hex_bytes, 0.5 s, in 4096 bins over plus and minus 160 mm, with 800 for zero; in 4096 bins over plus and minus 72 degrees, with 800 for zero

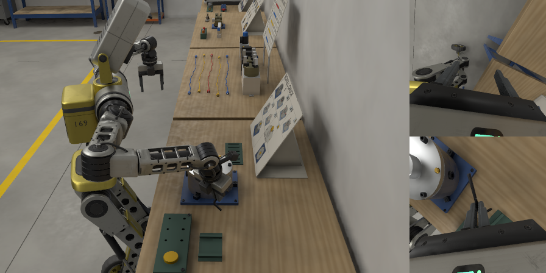R 23 806 1069, 15 92 35, 75 12 -65, 5. L -260 748 1821, 0 100 0, 98 0 17, 80. Base. Camera 912, -1 48 87, 100 2 0

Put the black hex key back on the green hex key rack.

3E49997AA6237314FFFF380080080080080080045A800800800
